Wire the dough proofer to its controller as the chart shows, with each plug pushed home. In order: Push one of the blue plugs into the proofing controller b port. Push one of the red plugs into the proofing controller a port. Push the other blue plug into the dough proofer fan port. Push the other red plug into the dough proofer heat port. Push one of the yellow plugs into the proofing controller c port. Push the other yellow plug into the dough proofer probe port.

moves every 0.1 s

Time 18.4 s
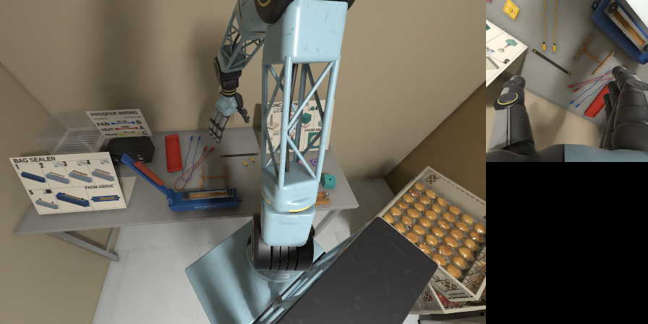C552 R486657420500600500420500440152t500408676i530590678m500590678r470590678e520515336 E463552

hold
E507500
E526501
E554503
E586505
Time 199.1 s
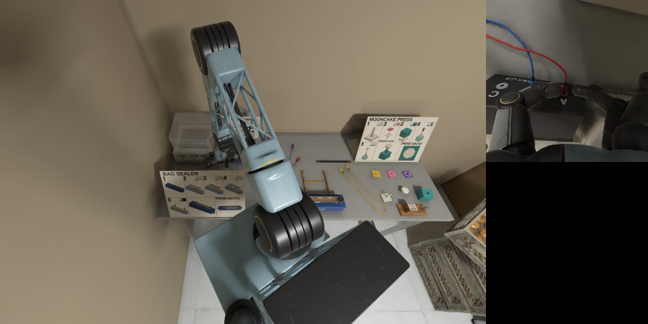C557 R474756411496599512401498489018t500479658i530625657m500520660r470624657e481574387 E468557

R530475491501506503500m500501500
R538479490501506503500
R545484492500505503500
R547487493500505503500
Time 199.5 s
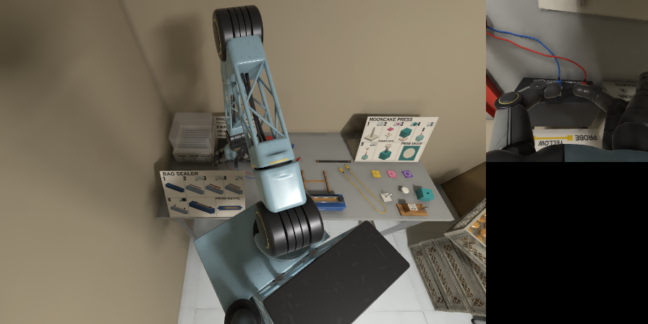C557 R489748408493599513400494496020t500478658i530625657m500520660r470625657e496565388 E468557

R547491496500505503500
R544496498500505502500
R541499501500504502500
R539500504500503502500
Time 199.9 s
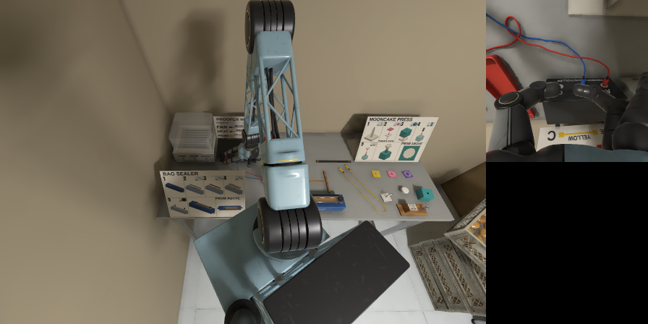C557 R506746408491599514400491502020t500477658i530625657m500520660r470625657e516562390 E468557

R541500507499503501500
R542500509499503501500
R542500512500503501500
R542500513500503501500
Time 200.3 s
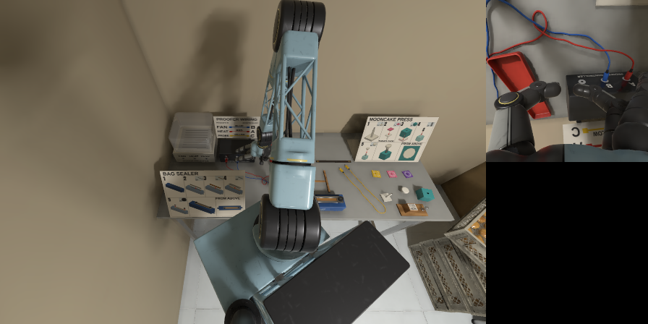C557 R523746412490599514401489506020t500477658i530625657m500520660r470625657e535563391 E468557

R541500515500503501500
R540501518499503501500
R539501518499503502500
R538500518500504502500
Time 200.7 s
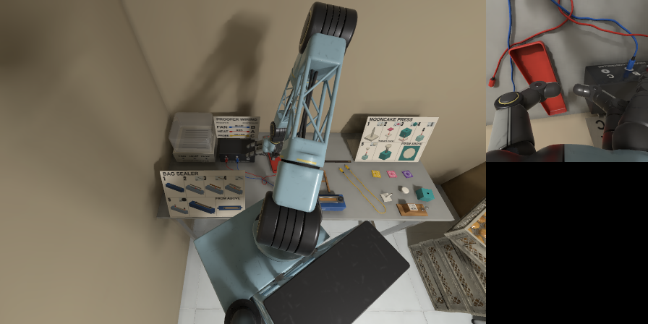C557 R539746418489598513401488510020t500477658i530625657m500520660r470625657e554564389 E468557

R538500517
R536500518500503501500
R534501520500503501500
R534501520
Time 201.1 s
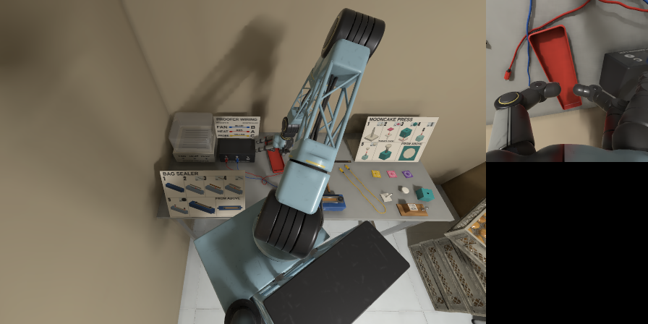C557 R553747426488598514402486514020t500477658i530625657m500520660r470625657e570567385 E468557

R532503521500502501500
R531506522e530515494
R531508524500502501500
R531510524500502501500e527520496
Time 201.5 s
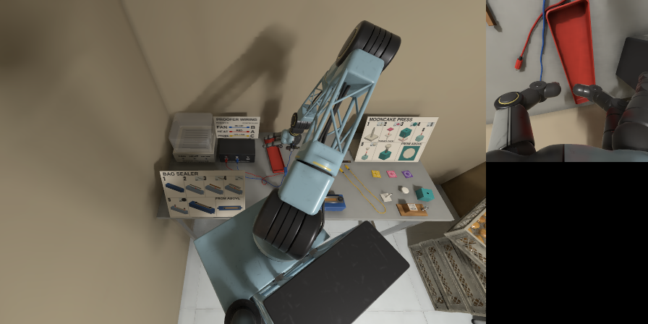C557 R565749435487598514403485517020t500477658i530625657m500520660r470625657e582573383 E468557

R531509526500502501500
R530510527500501501500
R529512529500502501500e520526499
R528514529
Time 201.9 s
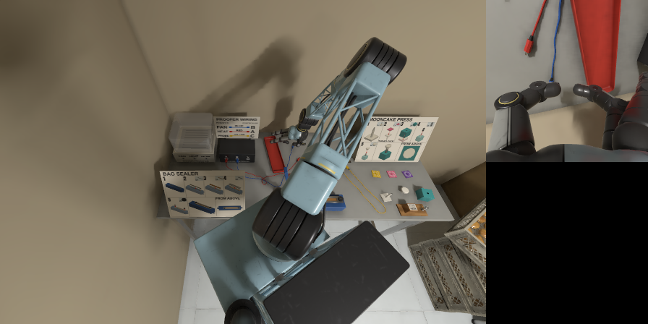C557 R577754446486598513403484519020t500477658i530625657m500520660r470625657e592583382 E468557

R523512527501502501500
R519510524
R514507517
R509506512500500500500
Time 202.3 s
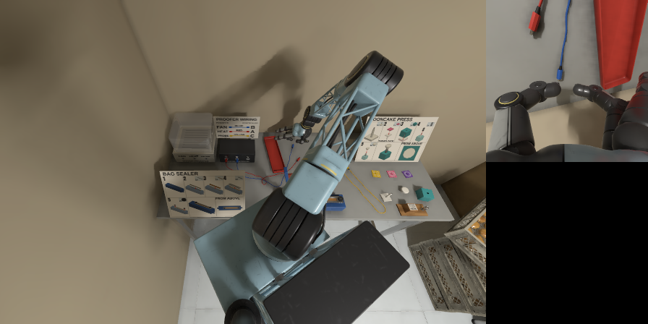C557 R584757455485598514404483520020t500477658i530625657m500520660r470625657e597592382 E468557

R504503506
hold
hold
hold
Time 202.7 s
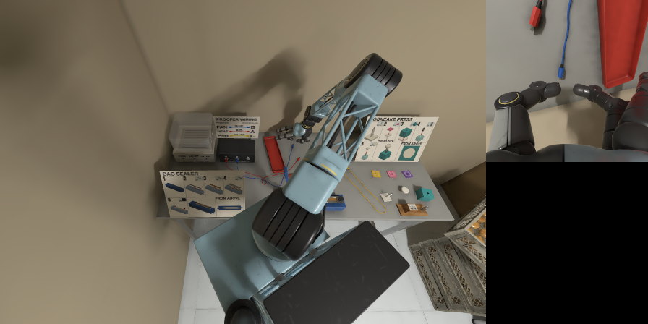C557 R585758456485598513404483520020t500477658i530625657m500520660r470625657e597594382 E468557

hold
R500500500
R500502500500501500500
R500505500500502501500
R500506501500502501500
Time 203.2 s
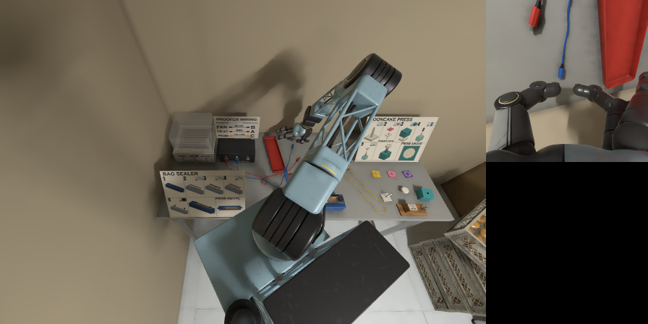C557 R585759456485598514404482521020t500477658i530625657m500520660r470625657e598595383 E468557

R501506501500502501500
R501506501500502500500
R501507500499502500500
R500506500499502501500
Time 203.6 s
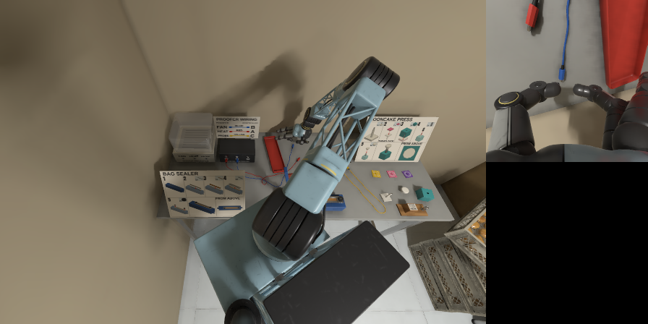C557 R586762457485598514405482524020t500477658i530625657m500520660r470625657e598597383 E468557

R500506500500502501500
R501505500500502501500
R500506500500502500500
R500506500500502500500
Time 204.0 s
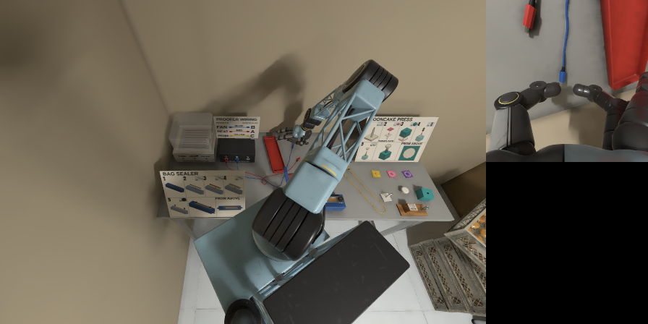C557 R586764457484598513406481527020t500477658i530625657m500520660r470625657e598600383 E468557

R500506500500502500500
R500506499499502501500
R500506500499502501500
R500507500
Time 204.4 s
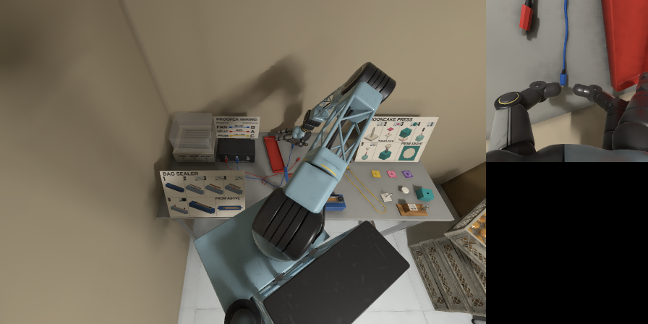C557 R586767457484598513407480530020t500477658i530625657m500520660r470625657e599602384 E468557

R500506500500502500500
R500506499
R500506500
R500506500
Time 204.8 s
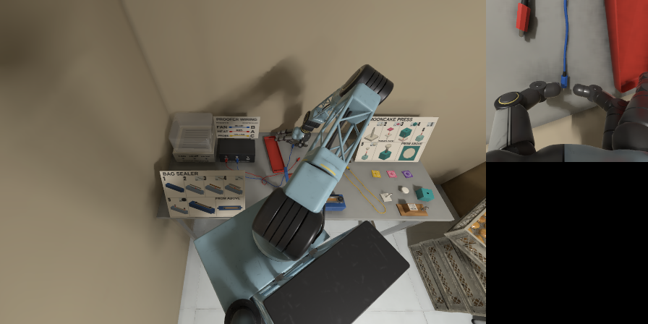C557 R586769457484598513407480532020t500477658i530625657m500520660r470625657e598604385 E468557

R500506500
R500505500
R500505500
R500505500
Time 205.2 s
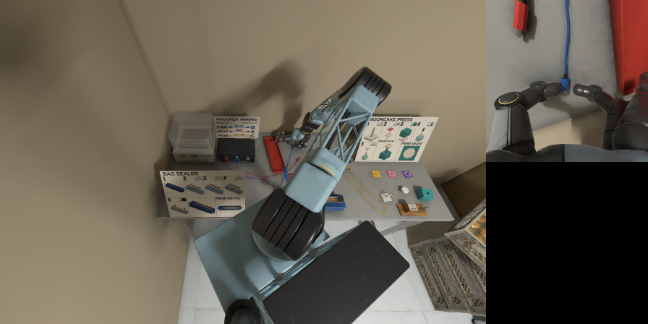C557 R586771457484598513407480532020t500477658i530625657m500520660r470625657e598606385 E468557

R500504500
R499504500
R499503499
R499503499
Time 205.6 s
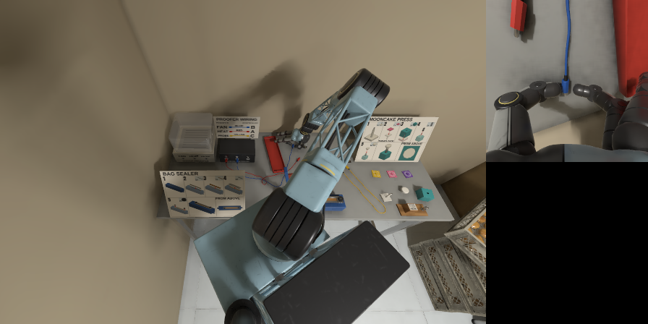C557 R586773457484598513407480531020t500477658i530625657m500520660r470625657e598608385 E468557

hold
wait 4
Rt500504500m500497500
R501500499499501500500t500502500m500498499
R502500499498501500500t500506498i500495504m500491496r500496504
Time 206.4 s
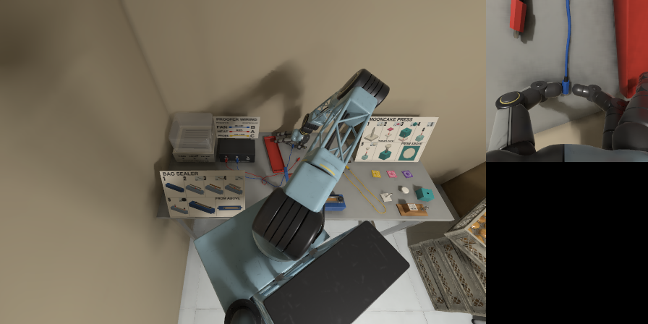C557 R586773457484598513407480532016t500479658i530625657m500519660r470625657e598608385 E468557

R502501499497501500500t500502500i500500501m500498500r500501500
R503501499498502500500t500502499i500499501m500496499r500499501
R504501499498502499500t500499501i500502498m500502502r500501499
R506500498499503499500t500501500i500501499m500499500
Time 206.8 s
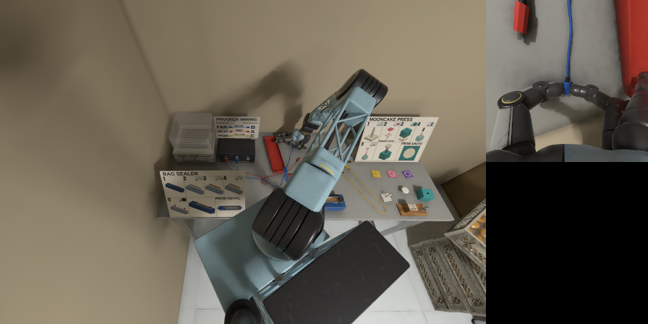C557 R587774456484598510408482535010t500482657i530623658m500515659r470622659e597609386 E468557

R505500498t500500501m500501501r500503497
R505500498500503499500i500501499m500501501
R505500498
R505500498500502499500
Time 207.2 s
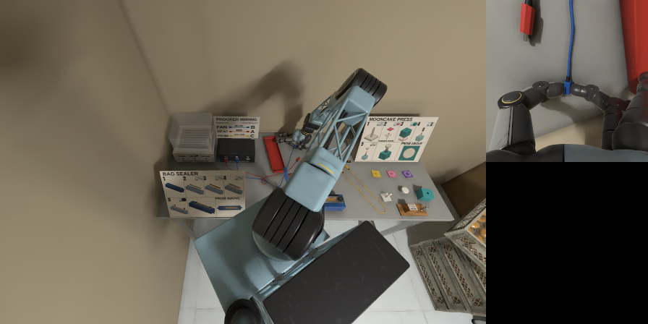C557 R589774456486598510409483538011t500482658i530624657m500516660r470622659e597608386 E468557

R507500497500502499500
R507500498500503499500r500504496
R506500498500503499500
R505500499
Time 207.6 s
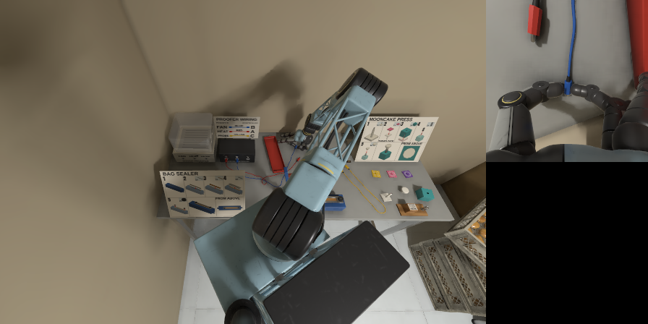C557 R592774455487599511410484541011t500482658i530625657m500516660r470622659e597608386 E468557

R505500498501502498500
R506500498501502497500
R504500498500502496500
R505500499500502495500
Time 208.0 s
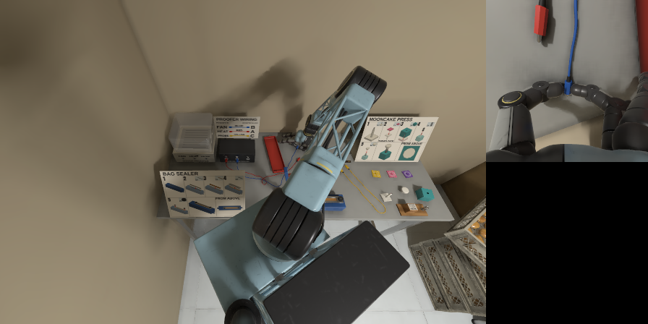C557 R594774454491599512411487543011t500482658i530625657m500516660r470622659e595606387 E468557

R504500499500502495500
R504500498500502496500
R503500498500501497500
R503500498500501497500
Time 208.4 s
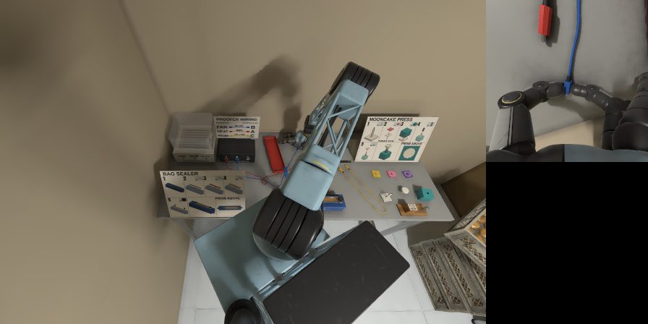C557 R596774453496599512411491546011t500482658i530625657m500516660r470622659e590604390 E468557

hold
hold
hold
hold
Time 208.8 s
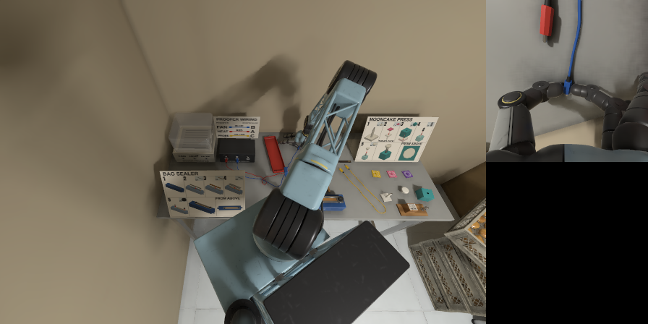C557 R596774453498599512412493546011t500482658i530625657m500516660r470622659e588604391 E468557

hold
hold
hold
hold
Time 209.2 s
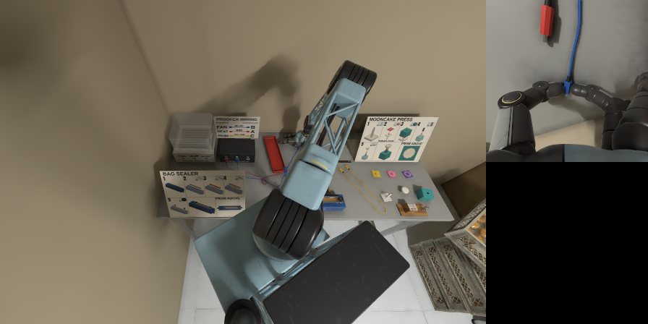C557 R596774453498599512412493546011t500482658i530625657m500516660r470622659e588604391 E468557

hold
Rt500497500m500503500
hold
Rt500497500m500503500
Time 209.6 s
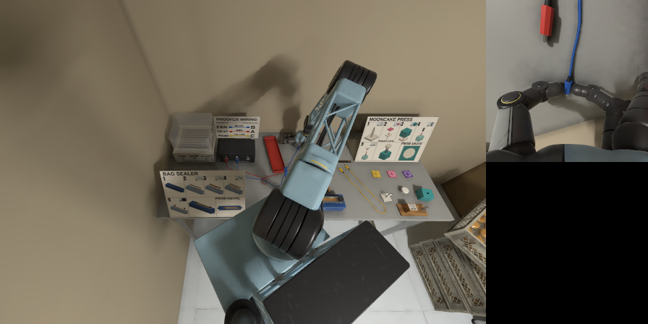C557 R596774453498599512411493546015t500480658i530625657m500518660r470622659e588604391 E468557

hold
hold
R499500498501501499500
R498499497501502498500
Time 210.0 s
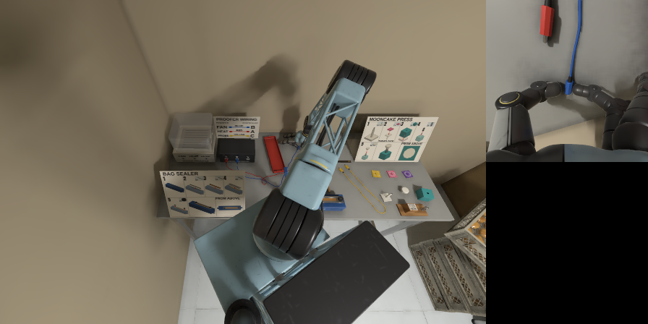C557 R596774453499599513412493547018t500478658i530625657m500520660r470622659e587603391 E468557

R497499497501502498500
R498499498501502499500
R499500498500502499500
R499500498500503499500
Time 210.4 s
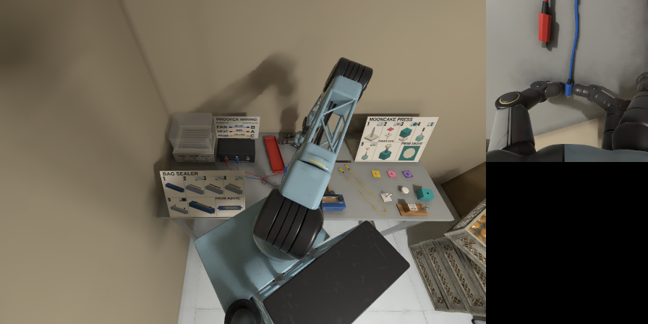C557 R595774452501599514413494549018t500478658i530625657m500520660r470622659e584602392 E468557

R497500499501502498500
R498500498501502498500
hold
R500500500500502499500
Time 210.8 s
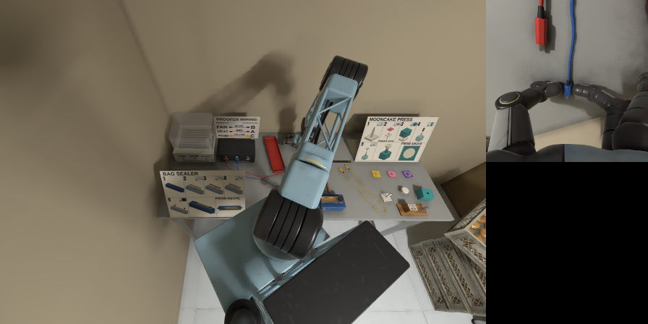C557 R595774451503599514414495552018t500478658i530625657m500520660r470622659e581601394 E468557

R500501500
R499501500
R500502500
R500503500
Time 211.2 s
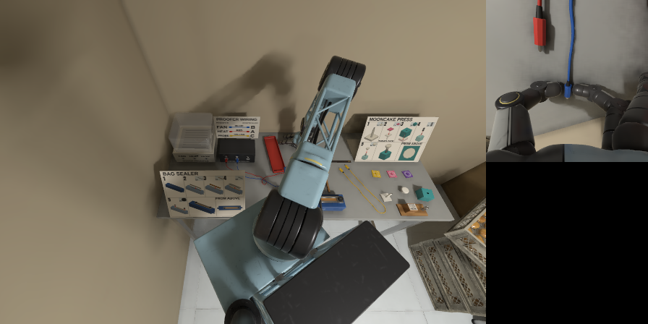C557 R595775452504599514415496552018t500478658i530625657m500520660r470622659e580601395 E468557

R500503500
R500500500
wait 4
Rt500499500
Rt500501500m500499500r500502498
R499500500t500505500m500496500
